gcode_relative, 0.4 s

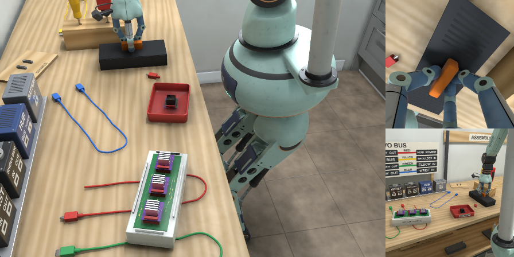R 333 -105 908, 0 0 -100, -1 -100 0, 9, tips 0 -22 146, 5 5 146, -7 5 144. Base. Camera 333 843 1444, -14 -71 -69, -98 19 0

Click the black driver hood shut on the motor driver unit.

G91 G1 X-0.1 Y0.1 Z16.4 A0.0 B0.0 C0.0 S0.0
